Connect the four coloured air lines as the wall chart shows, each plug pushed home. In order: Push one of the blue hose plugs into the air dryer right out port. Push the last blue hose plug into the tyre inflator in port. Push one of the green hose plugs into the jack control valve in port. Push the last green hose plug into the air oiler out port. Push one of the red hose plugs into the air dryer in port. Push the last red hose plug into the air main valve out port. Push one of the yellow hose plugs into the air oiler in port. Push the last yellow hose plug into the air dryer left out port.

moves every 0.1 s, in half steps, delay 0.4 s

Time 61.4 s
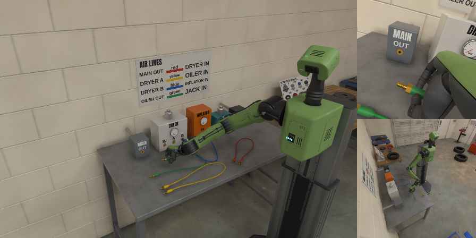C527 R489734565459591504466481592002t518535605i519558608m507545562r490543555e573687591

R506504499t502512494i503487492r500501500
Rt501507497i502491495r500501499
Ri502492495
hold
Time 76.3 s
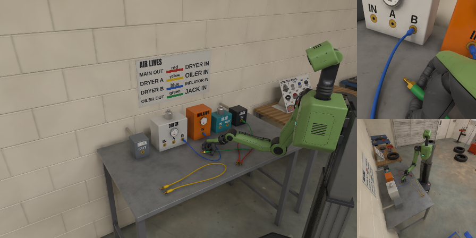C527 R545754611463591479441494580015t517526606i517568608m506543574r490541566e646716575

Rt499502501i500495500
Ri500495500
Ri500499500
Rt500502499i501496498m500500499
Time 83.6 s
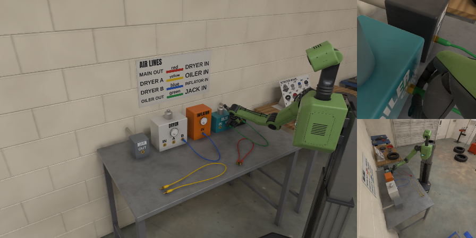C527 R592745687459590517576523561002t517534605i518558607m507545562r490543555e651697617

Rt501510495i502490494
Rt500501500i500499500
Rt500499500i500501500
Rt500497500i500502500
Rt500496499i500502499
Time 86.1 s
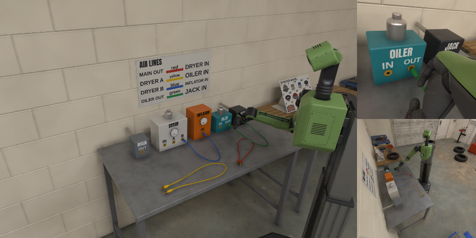C527 R596727652461591510503490599014t518527606i517567608m507544574r490540566e687701612

R504526367502450500500
R505534371498460500500
R506544375494468501500
R506552385492476500500
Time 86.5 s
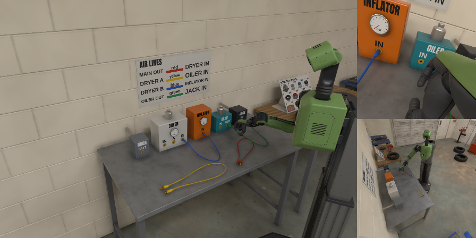C527 R597728626464593501458483589014t518527606i517567608m507544574r490540566e698704601

R506556400489484499500
R504556419489490497500
R500550442491494496500
R499538463493498498500
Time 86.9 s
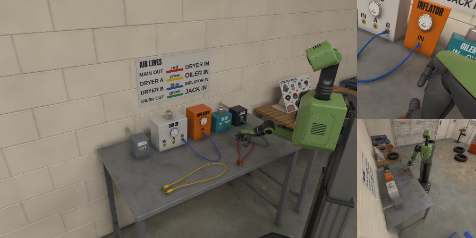C527 R599737598466593488436487576014t518527606i517567608m507544574r490540566e702712577

R498520482
R499506494498500499500
R500500498
hold
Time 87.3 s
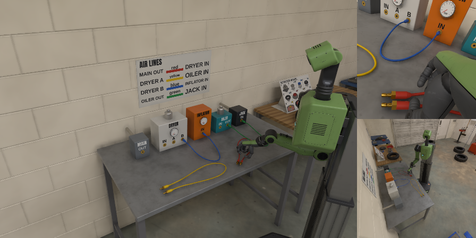C527 R599746587468593482433492574014t518527606i517567608m507544574r490540566e702715559

R507496496497502497500t499492501i499507499
R522488490494506491500t498487505i498516506
R528486487489508488500t497484512i498518515
R522492488489508488500t498485515
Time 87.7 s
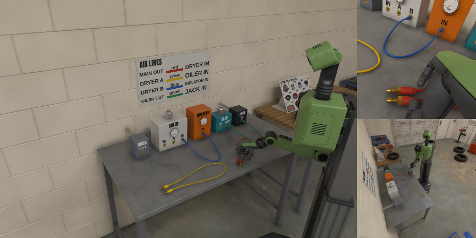C527 R599747587469593481433493574014t518526606i517567608m507544574r490540566e701715558

R513504493491506490500
R506518499t500496504i500502502
R502524500
R500520498
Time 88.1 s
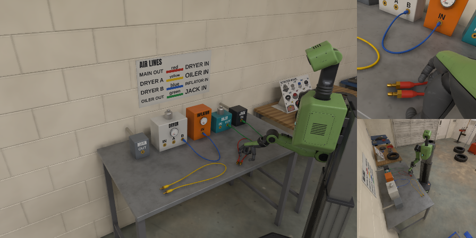C527 R604745584475594476437503578044t515507621i515587622m507544574r490540566e702714557

R494512493500498500500t500499500
R485504483500496502500
R480500478499494502500
R483500482500494500500
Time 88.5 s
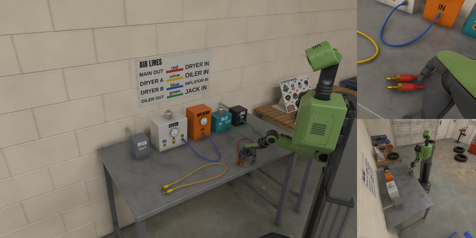C527 R604749584476594475438505578046t515505623i515589624m507544574r490540566e702714556

hold
hold
hold
R492500502
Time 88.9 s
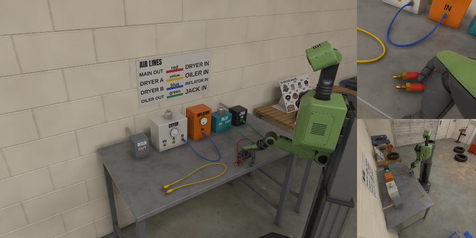C527 R601749580477594474435505576047t515504623i515589624m507544574r490540566e698715552

R485500506
R482500509
R482498511
R489488507
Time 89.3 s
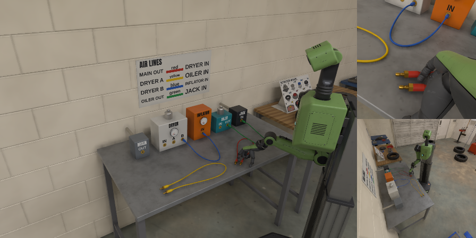C527 R600749581477594474435505575047t515504623i515589624m507544574r490540566e697716551

R499480502
R493474506500502500500
R483472513502502501500
R465480525508498506500
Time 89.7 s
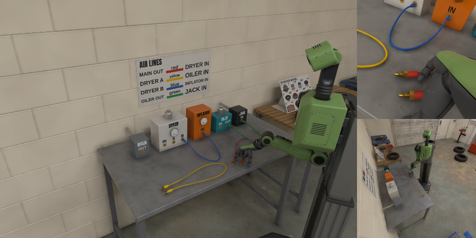C527 R597748582477594474435505576047t515504623i515589624m507544574r490540566e694717553

R453492534511496512500
R455502534511496512500
R466506527509498510500
R481504515506498507500
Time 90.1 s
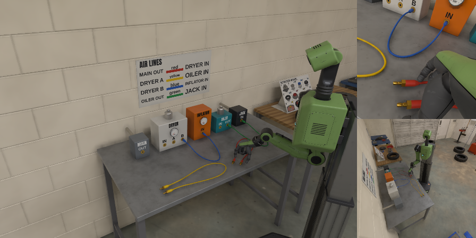C527 R592743586474594477434500575047t515504623i515589624m507544574r490540566e690718556

hold
hold
hold
hold
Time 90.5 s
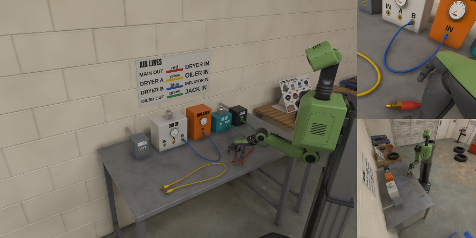C527 R586744591469593482433492574047t515504623i515589624m507544574r490540566e686719560

R500500498501500504500t500502498i500497495
R499502496502498508500t501507492i501488484
R498508492502498508500t501511484i501489485
R496516491501498506500t501511486i501491491
R494524491499500502500t500510492i501491498
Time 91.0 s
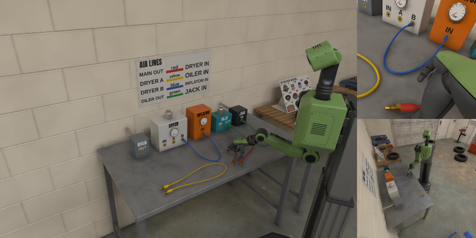C527 R586744591468593482433491574046t515505623i515587622m507544574r490540566e687719560

R494530491496500499500t501509498i501495500
R494534493495500495500t501504499i501495500
R497532497497500495500
R500524498497500497500i500498500
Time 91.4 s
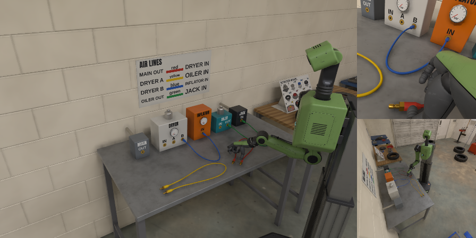C527 R585747589464592482433488573025t516519607i517572608m507544574r490540566e688719558

R500516500497500497500t500502500
Rt500503500
R500504500t499500500i500498499
Rt500503499i501495498m500500498r500500499
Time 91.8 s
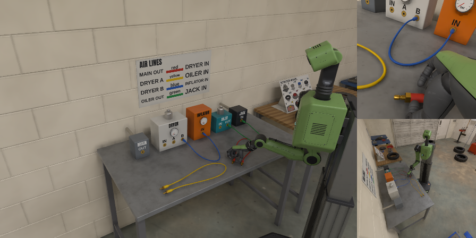C527 R584753588467592480433492574018t517523606i517567608m507544574r490540566e687719556

R500504500500500500500t500506499i501493498m500500497r500500497
Rm500500497
Rt500503502i500497502m500500502r500500502
Rt499502502i500498502
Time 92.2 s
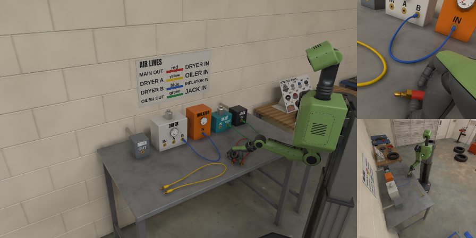C527 R584754588468592479433493574015t518525605i518565607m507544573r490540565e686719556

Rt499502501i500497501
Rt500499501i500499500
Rt500504498i501495497m500500499r500500499
Rt501509496i502490494m500500497r500500497
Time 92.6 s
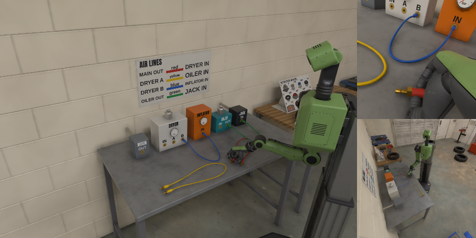C527 R584754588468592479433493574006t518531606i518560608m507544573r490540565e686719556

Rt501512494i503488493m500500497
Rm500500497r500500497
Rt500513494i501488494m500500497r500500497
Ri499488495m500500497r500500497
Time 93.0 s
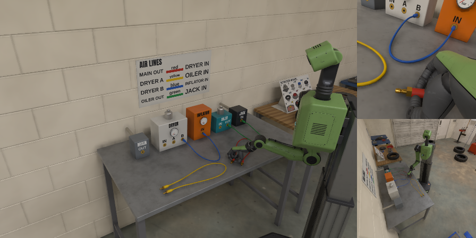C527 R584754588468592479433493574004t518532605i518558607m507544572r490540565e686719556

Rm500500497r500500497
Rt501513493m500500497r500501497
R499496502t502517490i501484491m500500497r500501497
R500484502t502518489i501483490m500500497
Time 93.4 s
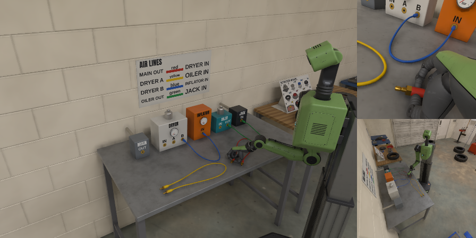C527 R584754588468592479433493574002t518533606i521557607m507544568r490540561e686719556

R494464508500502502500t502517490i502485491m500501498r500501498
R486448518500506506500t501512493i502489494m500501498
R474438537496514507500t500508496i501493497r500501499
R464432563489526505500r500502499
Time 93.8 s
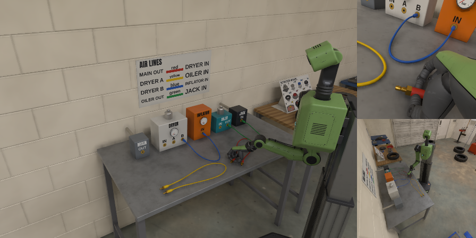C527 R584752588468592479433494574002t519534606i518557607m507544564r490541557e686719557

R453438586481538499500t500508495
R446456598476548494500
R447476595470554489500t500509495i502491495
R457494585472554486500t500511494i502489494r500499501
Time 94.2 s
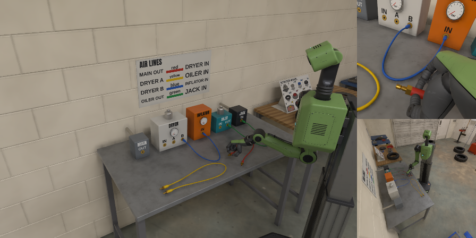C527 R579740596462590479442494581003t519534606i518558608m507545562r490543556e680720566

R469506565476544485500t501513492i503487492
R481512546483534488500t501515491i503486491
R490510527487522491500t501516490i503484490
R497504513i503485491
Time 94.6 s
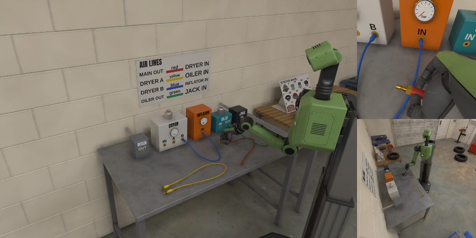C527 R568735617460588475479518596003t518534606i518558608m507545562r490543556e660717582

Rt501511494i502489494r500501499
Rt500507496i500492496
Ri500492496
hold
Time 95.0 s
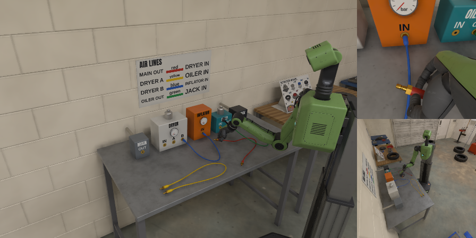C527 R565737621462588473493526596002t519534606i519558608m507545562r490543556e652715587

hold
hold
R502500500
hold
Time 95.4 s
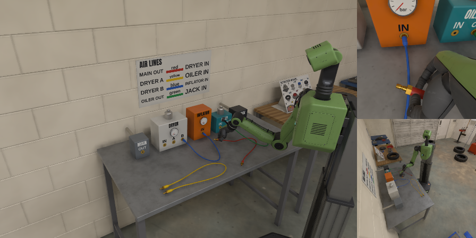C527 R566737621462589474493526596003t519534606i518558608m507545562r490544555e652715587

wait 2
B503500504
B511500516
B523501533
R492502500 B535502549
B544502560
B549503566
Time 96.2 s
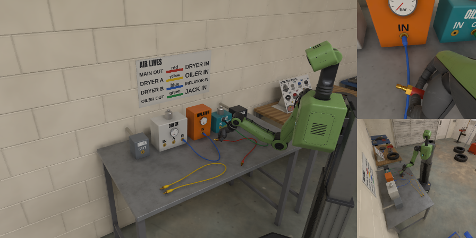C527 R564736621462588473492525596003t519534606i518558608m507545562r490544555e650715587

R498500499 B550503570
B548503567
B543502558
B534502546
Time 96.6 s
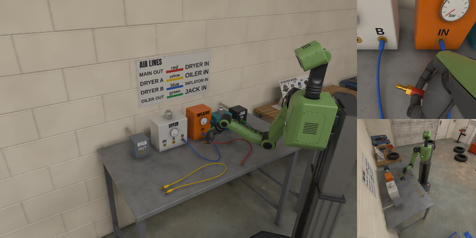C527 R529737606467588467475526593003t519534606i518558608m507545562r490544555e621715588

B523501532
R506496500 B510500514
R509496502
R509496502
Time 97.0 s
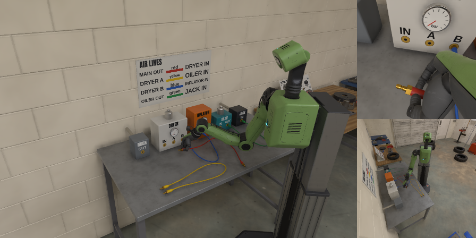C527 R500737587473589462461526588003t519534606i518558608m507545562r490544555e591715583

hold
hold
hold
hold
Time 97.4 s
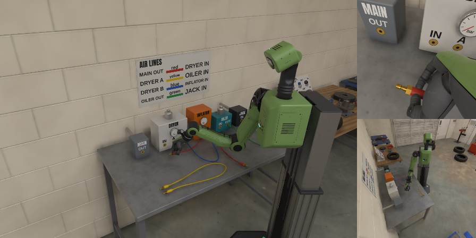C527 R494736582474589461457526587003t519534606i518558608m507545562r490544555e587715583

hold
hold
hold
R495482505493516504500
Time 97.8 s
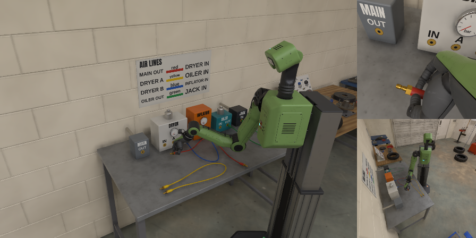C527 R494737582474589461457526587003t519534606i518558608m507545562r490544555e587715583

R491466513486532510500
R488460519478550512500
R487466522471562509500
R483480525468568506500t500509495r500499501
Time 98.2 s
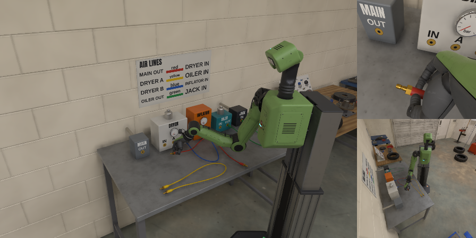C527 R494735582472588461461527588003t519534606i518558608m507545562r490544555e587714583

R482496527469572499500t500511493i502489494
R481512530469574493500t500513492i502487493
R480524528471576491500t501515491i503486492
R484538529476574485500t501516490i500484490
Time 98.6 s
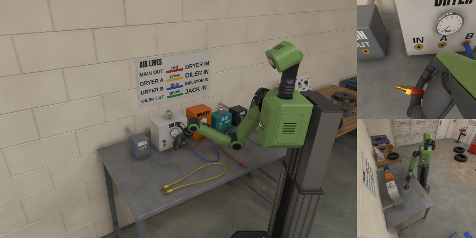C527 R490728587449577462497542590003t519534606i518558608m507545562r490544555e583712585

R488546528481570480500t503518488i498484490
R494548526485560479500i502483489
R497546521489550482500
R497536521495536487500
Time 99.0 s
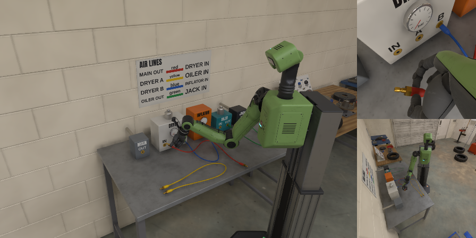C527 R486732592437574475539557572002t517534606i522557608m507545562r490543556e573708584

R495524520498522492500t502516490i503485491
R496512516499512496500t503517489i504483490
Rt502514491i503486492r500501499
Rt502509494i502490495m500501499
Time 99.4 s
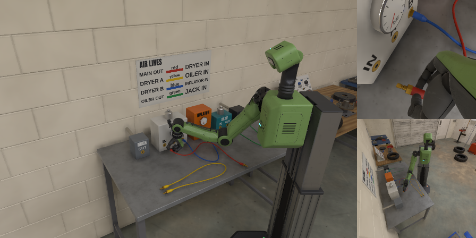C527 R484742598442581493571556543002t518535606i518558608m507545562r490543556e565703583

Rt501507495i502492496
hold
R500500500t500507496i501492496m500500501
hold
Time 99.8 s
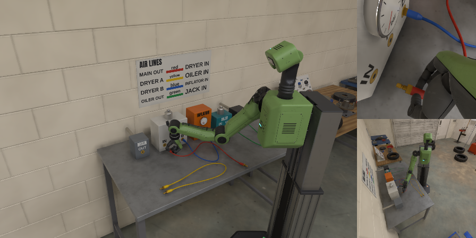C527 R484745601443582497576554537002t518535606i518558608m507545562r490544555e563702583

R500500498
hold
hold
hold
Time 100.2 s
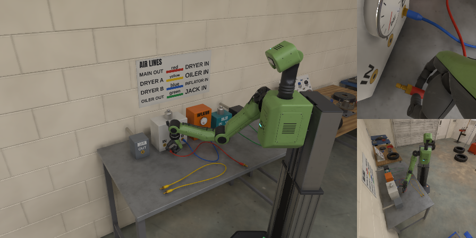C527 R484745601443582497576554537003t518534606i519558608m507546562r490544555e563702583

R491498515501500498500
R485498531501500496500
R482496537503500495500
R482498533
R486498526
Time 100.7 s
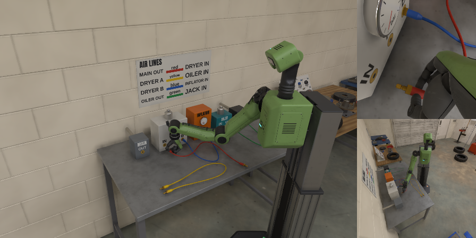C527 R483745602444583497576553537003t518534606i519558608m507546562r490544555e562701583

R491498521
R492498516
R493500512500500500500
R496500507
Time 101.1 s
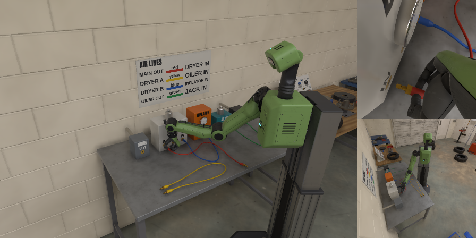C527 R480744608446584498577551538003t518534606i519558608m507546562r490544555e557696586

Rt502509495i502490495r500499501
Rt502511493i502488493
Rt502513492i502486492
R497500503t503516490i503484490
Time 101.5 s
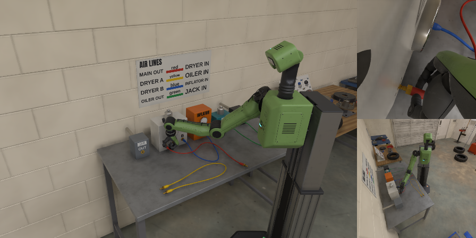C527 R478744611446584498577551538003t517534606i519558608m507546562r490544555e556694587

R494498508501504506500t503517489i503482489
R489496515502506510500
R486498520505506511500
R486496520502504510500
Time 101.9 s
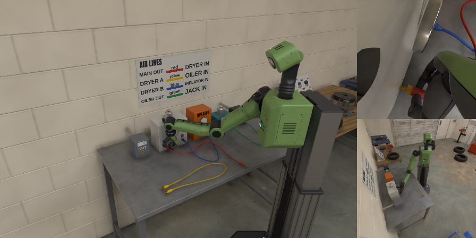C527 R478744611446584498577551538003t518534606i520558608m507546562r490543556e556694587

R483494525502504508500
R480496528501502504500
R483498525
R490498519t505516491i503482488
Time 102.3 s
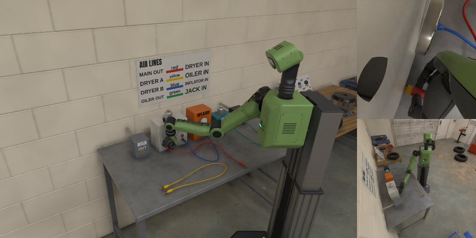C527 R477744613441581501576554536002t516535605i519558608m507546562r490543556e557695588

R495498512
R499500504
R502500500
R503500495
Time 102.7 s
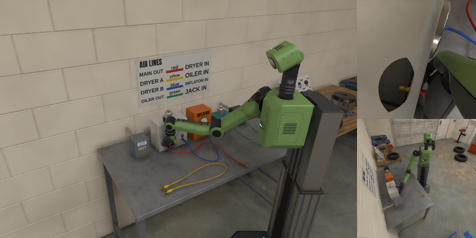C527 R476744615440580503575555536002t514536605i519558608m507546562r490543556e556694588

R503500495
hold
R501500498
hold
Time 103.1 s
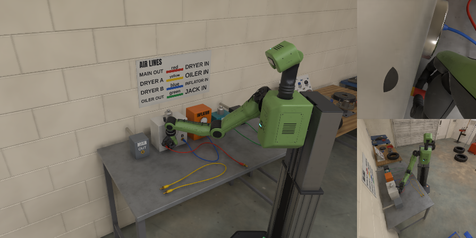C527 R476744615439579503575556536002t515535606i519558608m507546562r490543556e558695588

Rt503514493i502486491
Rt501505498i501495498
Rt500499500i499500500
Rt500498500i499502500
Rt499496500i499503499
Rt500496500i500504499
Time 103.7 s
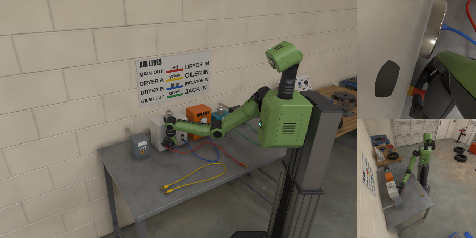C527 R476744614440580503575556536002t516535606i520558608m507546562r490543556e557695588

Rt501493500i499507499m500499505r500498504
Rt502497500i499505500m500499506r500497506
Rm500500506r500498506
R500500500m500500506r500500505
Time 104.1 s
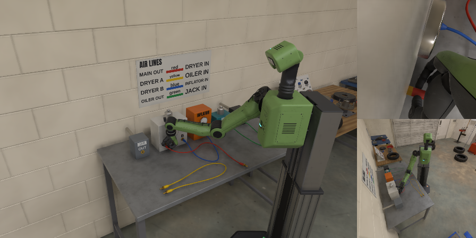C527 R476744614440580503575556536007t515531606i519561608m507546562r490543556e558695588

R502498500m500499505r500500504
R506492499m500499504
R514486497502500500500
R523478492503496503500
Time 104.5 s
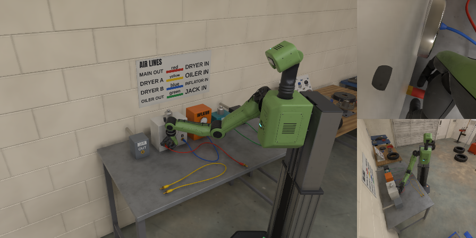C527 R476744614439580503575556536014t517527606i518566608m507545569r490540562e558695588

R531472490506492507500
R537466493512486516500
R544464493516478525500
R555466490521468528500
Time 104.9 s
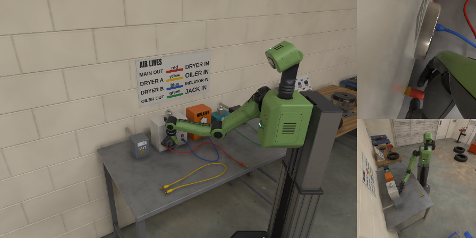C527 R478742613439580503575555537013t517527606i518566608m507544574r490540566e561698588

R567466489524462529500
R583470488530454528500
R598472488534448522500
R608480486538444511500
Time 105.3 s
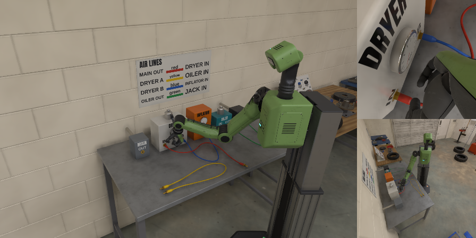C527 R486735612429570502561560551013t517527606i518566608m507544574r490540566e578708592

R612488485537442501500
R607498484537442493500
R595506485534446487500
R574514490525458485500
